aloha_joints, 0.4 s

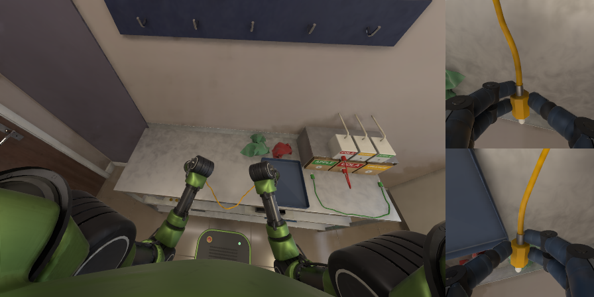R joints -21 -10 122 -40 -104 -66, 458 -162 205, 43 9 -90, 8 99 14, 12, tips 0 -16 144, 12 12 146, -12 14 147. L joints -19 -11 123 -41 -101 -67, 458 173 207, 46 -8 -89, -8 99 -13, 12, tips 0 16 144, 12 -12 146, -12 -14 147. Torso joints 816. Base. Camera 103 8 950, 55 7 -83, 12 -99 0
[-0.340, -0.192, 2.144, -0.710, -1.769, -1.167, 0.09, 0.000, 0.016, 0.144, 0.012, -0.012, 0.146, -0.012, -0.014, 0.147, -0.366, -0.168, 2.124, -0.705, -1.811, -1.159, 0.09, 0.000, -0.016, 0.144, 0.012, 0.012, 0.146, -0.012, 0.014, 0.147, 0.816, 0.000, 0.000, 0.000]

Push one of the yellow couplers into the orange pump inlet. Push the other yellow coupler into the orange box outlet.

[-0.332, -0.190, 2.192, -0.691, -1.752, -1.355, 0.00, 0.000, -0.002, 0.136, 0.012, 0.004, 0.139, -0.012, 0.004, 0.139, -0.334, -0.187, 2.192, -0.696, -1.758, -1.361, 0.00, 0.000, 0.003, 0.136, 0.012, -0.004, 0.139, -0.012, -0.004, 0.140, 0.816, 0.000, 0.000, 0.000]
